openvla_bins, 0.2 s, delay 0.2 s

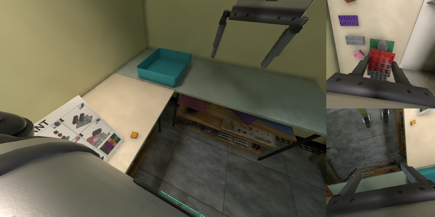R 193 -133 276, 0 64 77, -91 -32 27, 110. L -595 182 455, 0 64 77, 86 39 -33, 63. Base. Head 25 50. Camera 1346, 0 -64 -77

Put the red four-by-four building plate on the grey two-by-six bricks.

128 128 128 128 128 128 255 121 141 119 129 127 127 122 128 128 128 128 128
